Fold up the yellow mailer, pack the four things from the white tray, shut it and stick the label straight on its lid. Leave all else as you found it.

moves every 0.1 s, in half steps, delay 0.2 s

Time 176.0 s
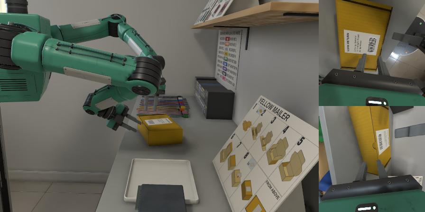C515 R484599527582552523550415514028e491531452 L495585551494600498404493474031e446490615

R524454411497500507511e487438390 L494460573502500496510
R523460420499502506500e481448391 L498462565504500495500
R519466433499502506507e474468396 L499470555502500496506
R516472447499500506500e470484410 L498476546501500497500
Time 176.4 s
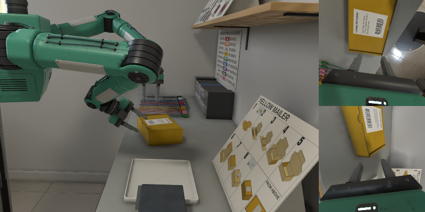C515 R489590508580556522554417515053e491518430 L494577567498600499404497474053e436485627

R511478465e476492435 L497484533501500497500
R505490485 L498490515
R501496497
hold
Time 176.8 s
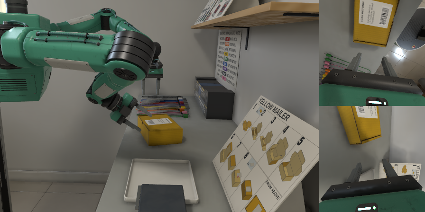C515 R492585498578559522557419516060e485513410 L494572576500600500403500474059e430482634

hold
hold
hold
hold
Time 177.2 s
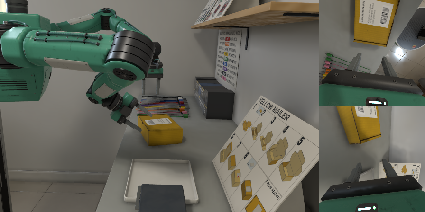C515 R493585498578559521557419516060e485513410 L495573576500600500404500474059e430482634

hold
hold
hold
hold
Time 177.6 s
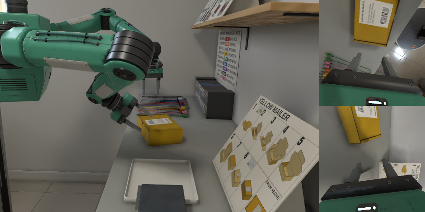C515 R493585499578559521557419516060e485513410 L494573576500600500404500474059e430482634

hold
hold
hold
hold
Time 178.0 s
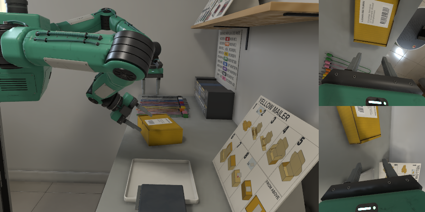C515 R493585499578559521557419516060e485514410 L495573576500600500404500474059e430482634

done
